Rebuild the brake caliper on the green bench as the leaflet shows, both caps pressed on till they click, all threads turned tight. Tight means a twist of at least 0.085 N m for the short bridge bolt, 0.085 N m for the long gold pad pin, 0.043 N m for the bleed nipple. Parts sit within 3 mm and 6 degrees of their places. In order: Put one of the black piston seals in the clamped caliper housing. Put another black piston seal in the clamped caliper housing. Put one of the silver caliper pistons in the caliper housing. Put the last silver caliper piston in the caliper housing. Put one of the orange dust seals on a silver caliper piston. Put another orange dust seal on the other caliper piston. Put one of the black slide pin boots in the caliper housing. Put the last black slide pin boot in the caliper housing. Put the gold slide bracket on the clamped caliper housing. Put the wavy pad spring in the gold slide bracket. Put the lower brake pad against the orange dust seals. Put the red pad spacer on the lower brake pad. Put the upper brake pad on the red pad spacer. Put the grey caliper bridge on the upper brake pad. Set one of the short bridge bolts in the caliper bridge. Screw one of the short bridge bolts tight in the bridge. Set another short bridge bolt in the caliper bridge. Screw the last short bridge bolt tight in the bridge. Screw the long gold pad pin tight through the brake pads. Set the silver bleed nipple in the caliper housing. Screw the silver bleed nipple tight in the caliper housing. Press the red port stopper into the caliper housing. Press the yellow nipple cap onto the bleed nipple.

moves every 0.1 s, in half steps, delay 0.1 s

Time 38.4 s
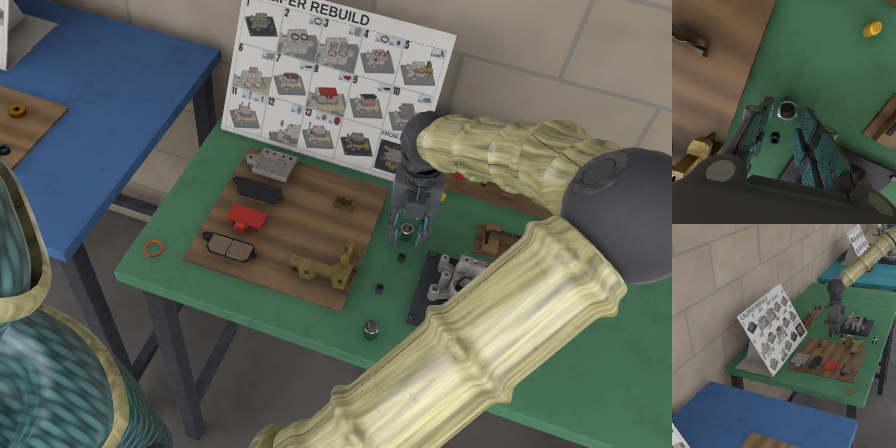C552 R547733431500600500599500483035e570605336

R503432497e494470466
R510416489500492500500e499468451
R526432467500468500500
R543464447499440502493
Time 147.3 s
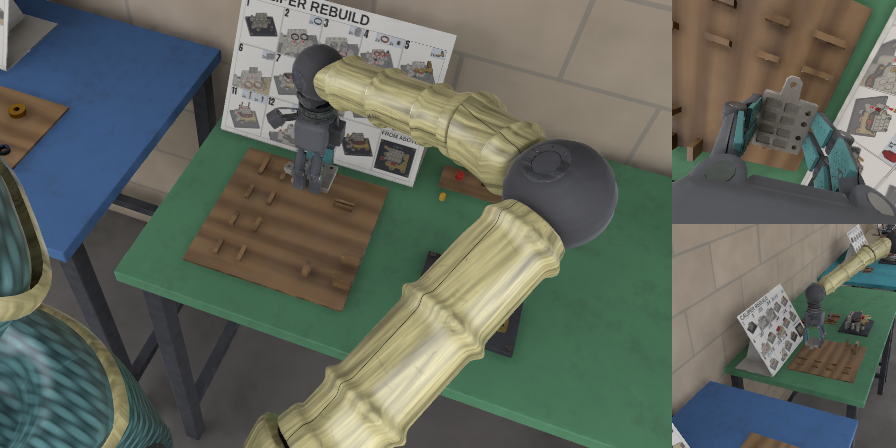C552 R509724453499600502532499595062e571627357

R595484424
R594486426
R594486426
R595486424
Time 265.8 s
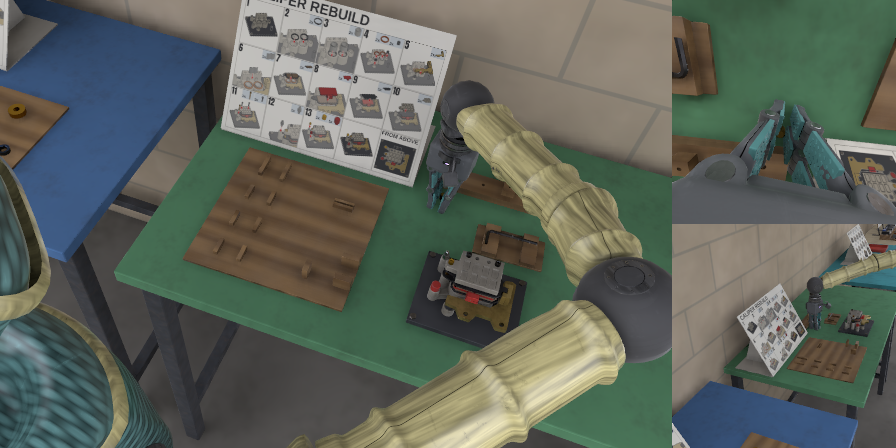C552 R567738456500600500413500549011e590652342

R495462484500514500500
R492452468500528500500
R491458457500556500500
R492472453500582500500
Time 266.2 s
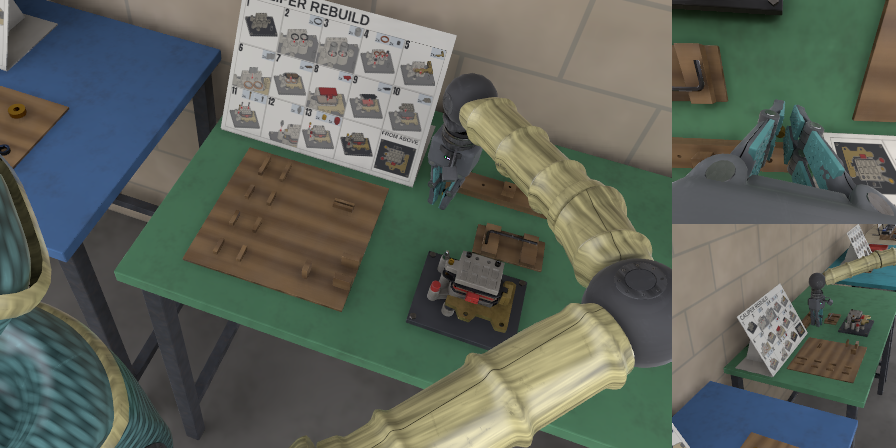C552 R566730451500600501422500562011e592646335

R492478449500594500500
R491478444500596500500
R490476442499598502500
R488476441499598502500
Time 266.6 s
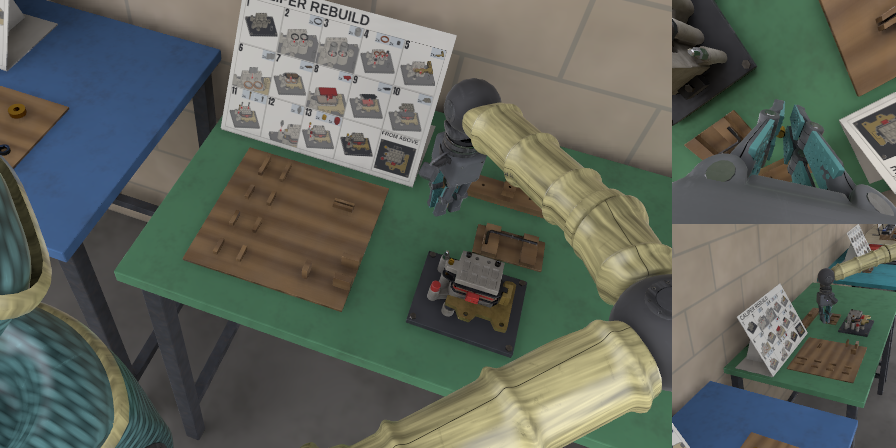C552 R564725440501600501480499598011e594639325

R490478442500596500500
R491478440498596499500
R490478442497594501500
R490482448499590502500e505482453
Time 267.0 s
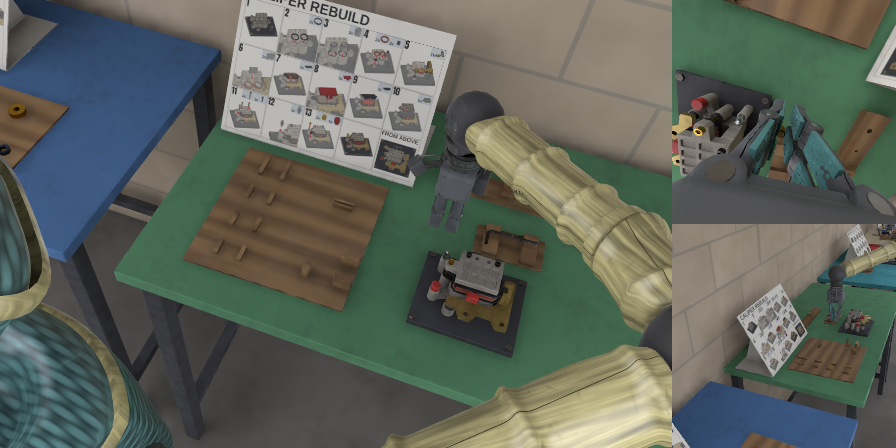C552 R562720427501600500551499586011e595632314

R491492457500572500500e504490461
R494502468500542500500
R498506482498518499500
hold
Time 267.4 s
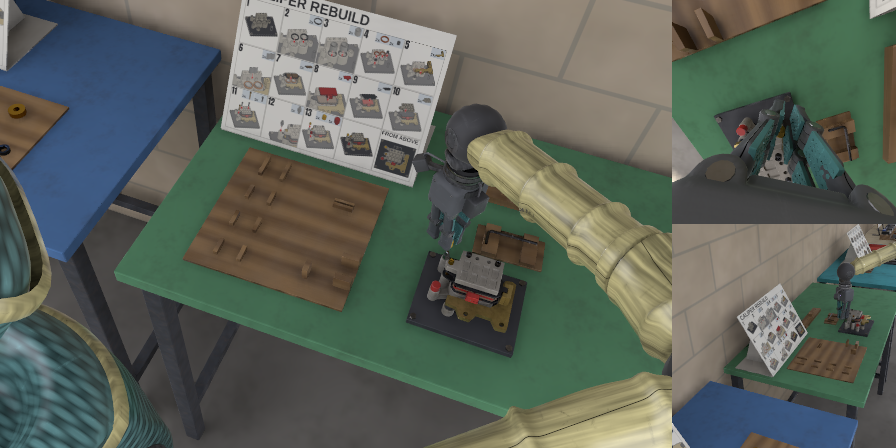C552 R561719418500600501583499556011e596631307

hold
R497498501500500500500
hold
R498502499
R500508500
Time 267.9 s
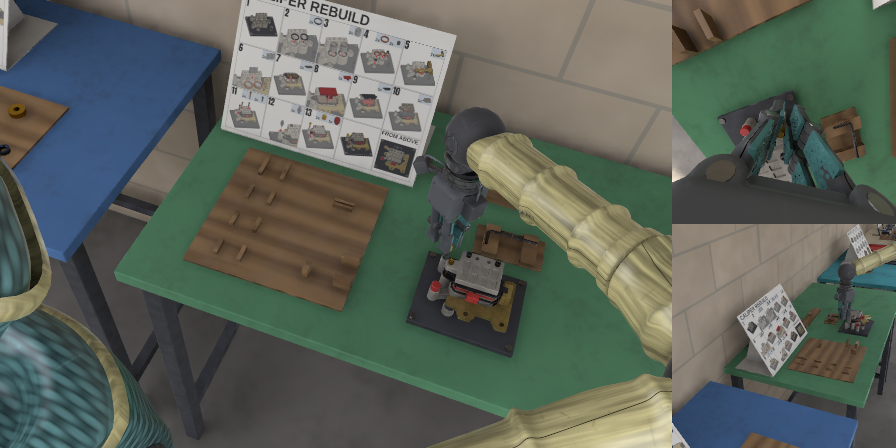C552 R561719418500600500583500555011e596631307

R500510500
R500510500
R498510499
R497510501
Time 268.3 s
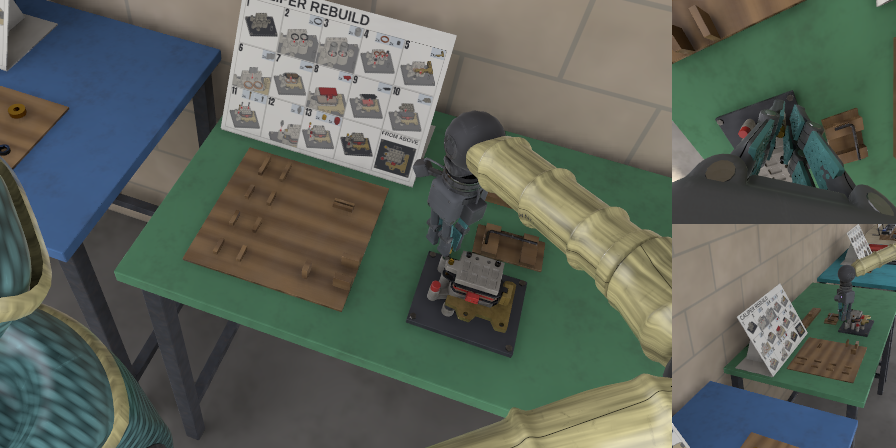C552 R561722418500600500583500555011e596631308

R497510501
R500510500
R500510500
R500512500
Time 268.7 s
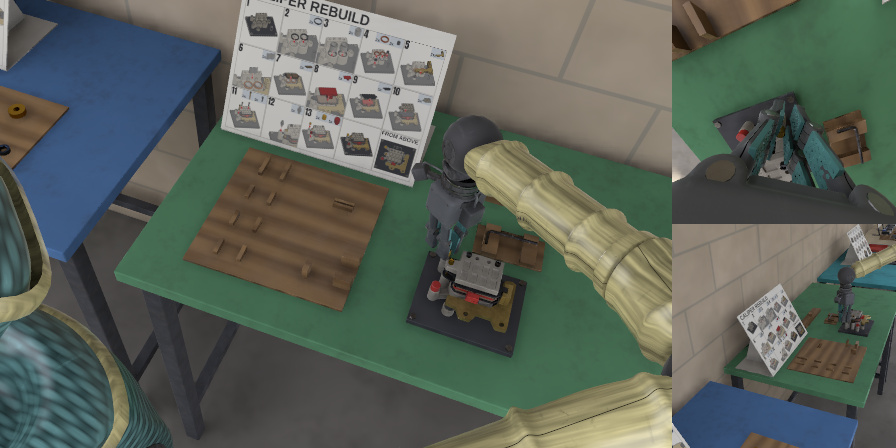C552 R561723418501600500583500555011e596632308

R500516500
R497520501
R497522501
R499500502
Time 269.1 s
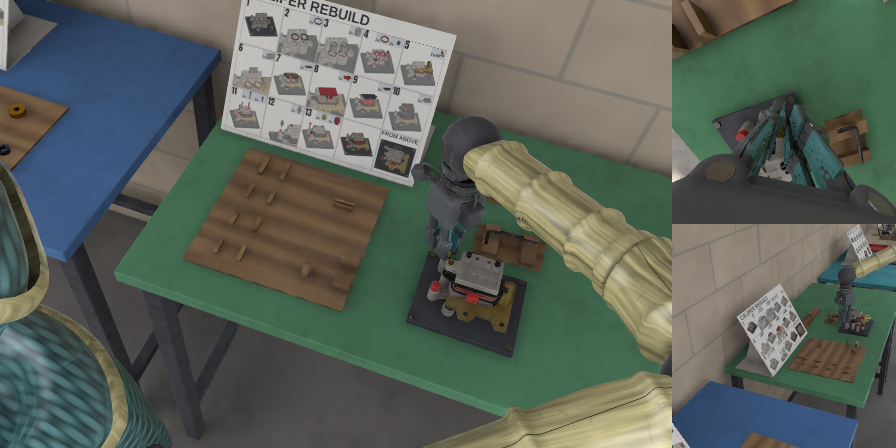C552 R561724418501600500583499555011e596632309

hold
hold
hold
hold
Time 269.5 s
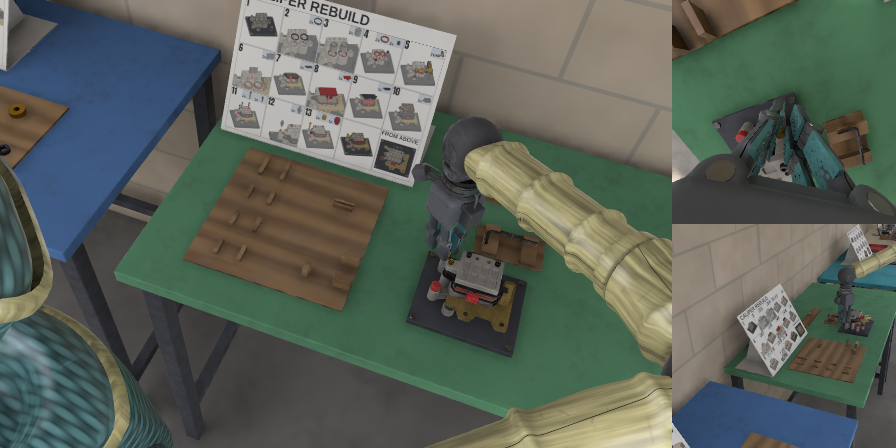C552 R561724418500600500583500555011e596632308

hold
R498496499
hold
R498494499
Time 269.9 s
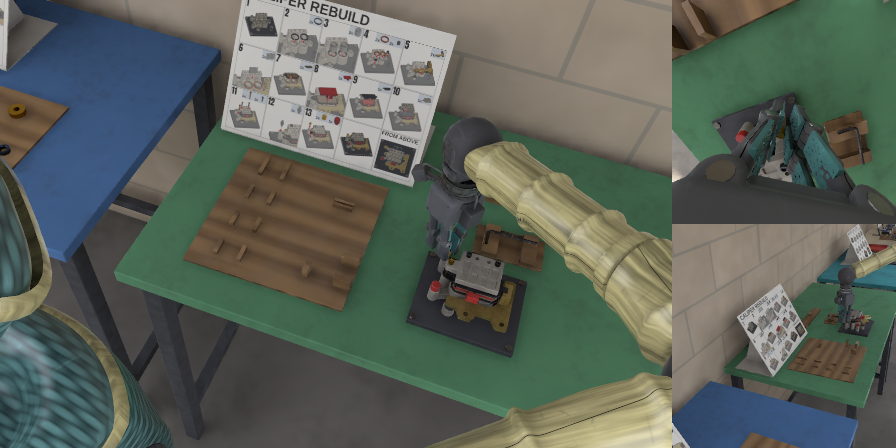C552 R561724418500600500583500555011e596632308

hold
hold
R498498499
hold
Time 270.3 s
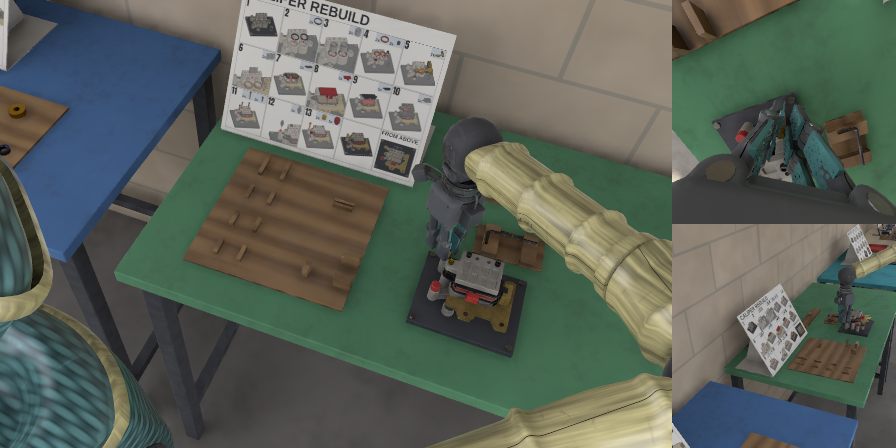C552 R561724418500600500583500555011e596632308

hold
hold
R498498499500500500500
hold
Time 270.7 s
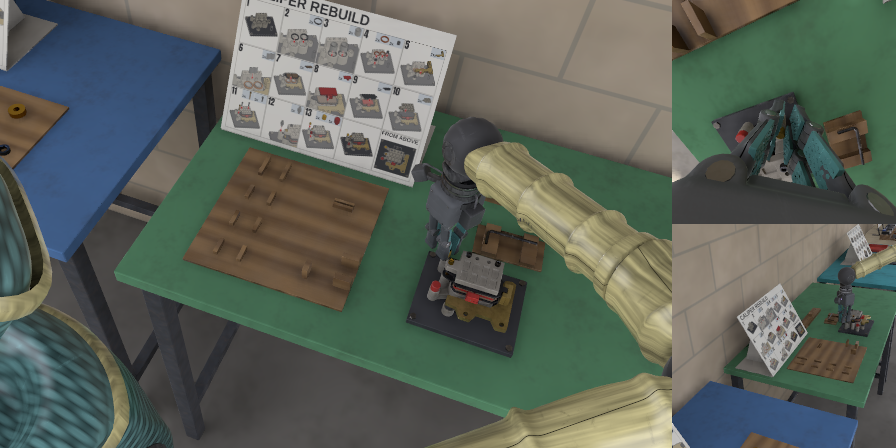C552 R561724418500600500583500556011e596632308

hold
hold
R498498499500500500510
R498498499500500500507
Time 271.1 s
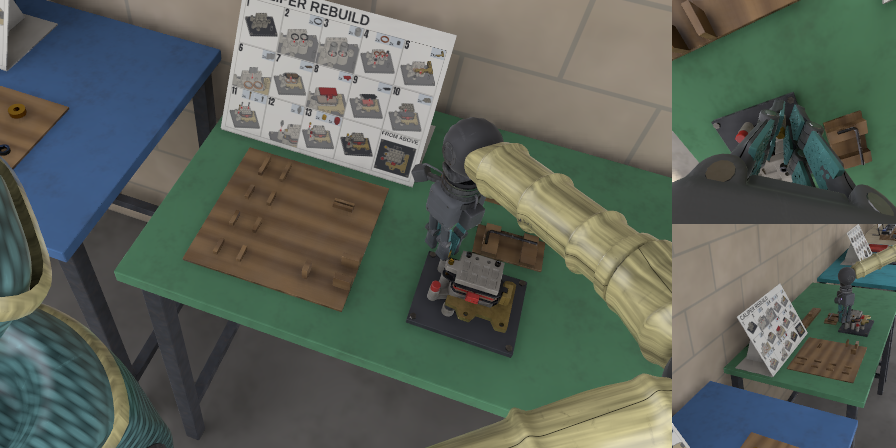C552 R561724418500600501583500556011e596632308

hold
hold
R500496500
R500480500498500499500
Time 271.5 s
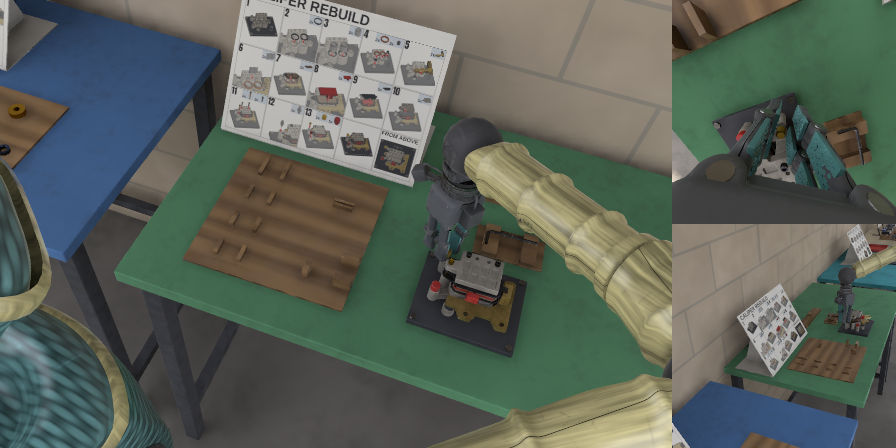C552 R561724418500600501583500556018e596632308

R501460496498500499511
R510440478
R521430456500500500535
R530432436
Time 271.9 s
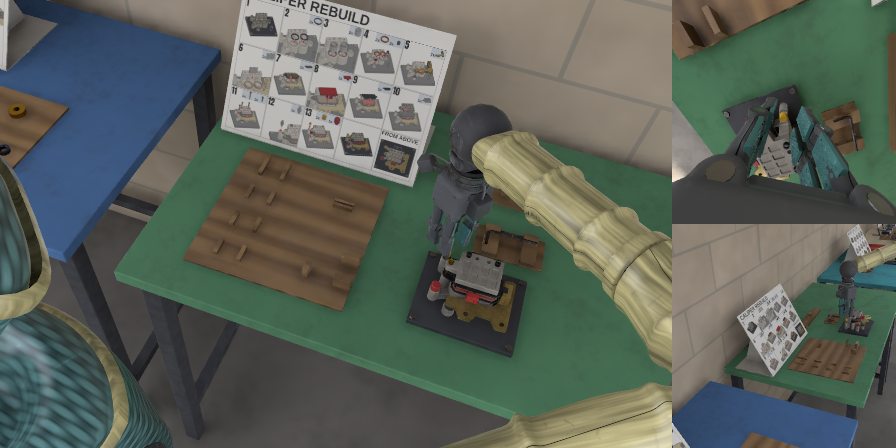C552 R563712413500600500583500556041e596629300

R532442430500500500519
R527458444
R517472463
R508488484
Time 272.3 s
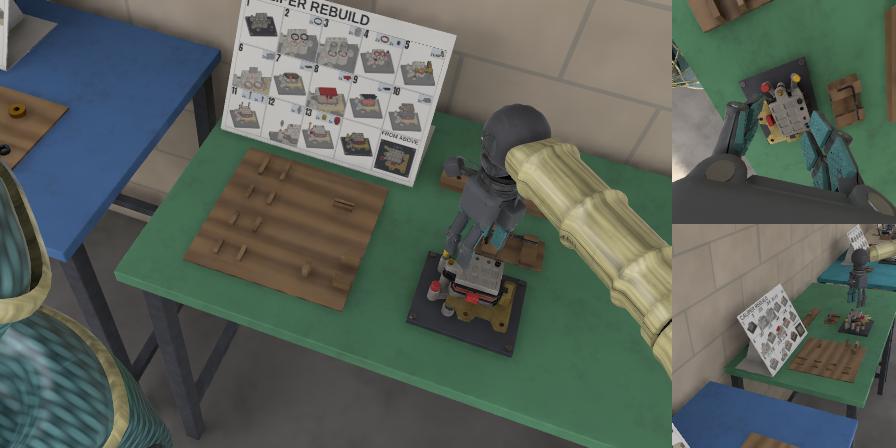C552 R569703401500600501583499556060e598630285

R502496494
hold
hold
hold
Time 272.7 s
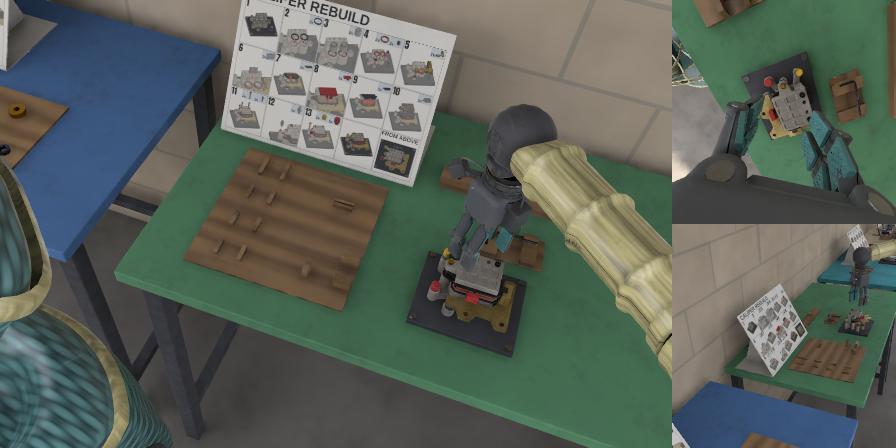C552 R569702400500600500583500556060e598630284

hold
hold
hold
hold
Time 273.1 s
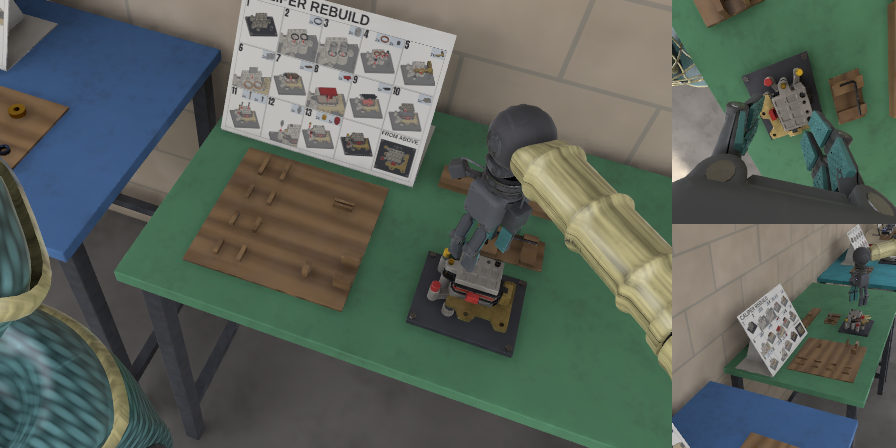C552 R569702400500600500583500556060e598630285

hold
hold
hold
hold
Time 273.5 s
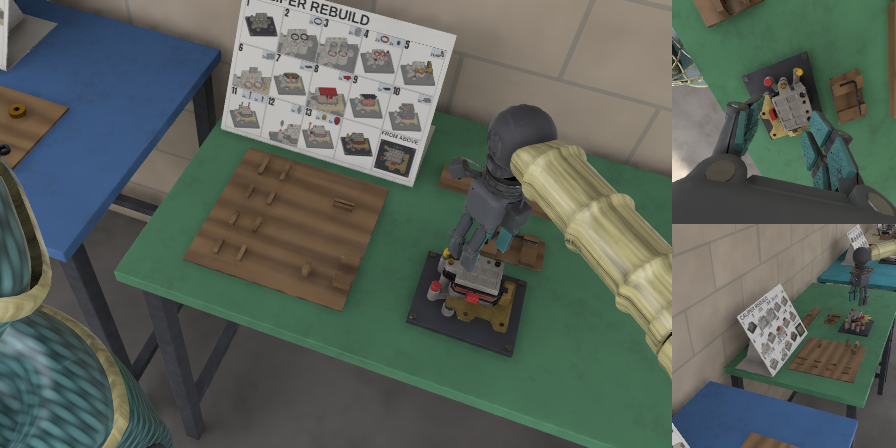C552 R569702400500600500583500556060e598630285

done
